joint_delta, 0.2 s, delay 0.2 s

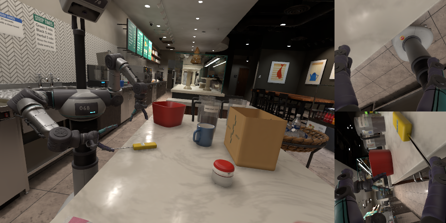R joints 102 13 42 56 44 -60 64, 447 26 926, 1 99 -16, -1 -16 -99, 83, tips 0 -50 96, 8 49 97, -8 50 97. L joints 166 -9 -19 124 18 -47 61, 262 235 931, 0 0 -100, 0 -100 0, 83, tips 0 50 96, 8 -49 97, -8 -49 97. Torso joints 228. Camera 1007 -164 1176, -76 61 -22, 61 79 8

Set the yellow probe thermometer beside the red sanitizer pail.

R461439490368452337546500t500501500i500497501m500500499
